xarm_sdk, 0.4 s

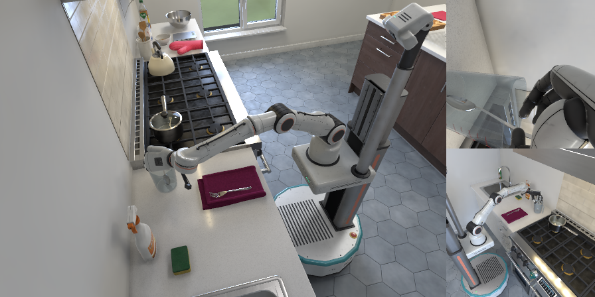R 870 -29 1069, -7 -81 -58, 100 -8 -1, 8, tips 24 46 155, 25 88 157, 9 62 100, -14 58 90, -31 56 82. Camera 734 908 1962, -12 -72 -69, -97 22 -6
arm.set_servo_cartesian([869.5, -28.7, 1069.4, -179.3, 54.6, 85.7])
arm.set_gripper_position(51)
arm.move_thumb(24.3, 45.5, 155.0)
arm.move_index(25.1, 87.8, 156.6)
arm.move_middle(9.2, 62.1, 100.2)
arm.move_ring(-14.0, 58.1, 89.5)
arm.move_little(-30.9, 56.0, 81.9)

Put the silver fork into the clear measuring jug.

arm.set_servo_cartesian([869.8, -25.9, 1075.2, -179.3, 54.6, 85.7])
arm.set_gripper_position(71)
arm.move_thumb(24.3, 41.6, 155.0)
arm.move_index(24.1, 91.9, 156.7)
arm.move_middle(9.2, 62.0, 104.9)
arm.move_ring(-13.9, 56.9, 94.3)
arm.move_little(-30.5, 55.9, 83.7)
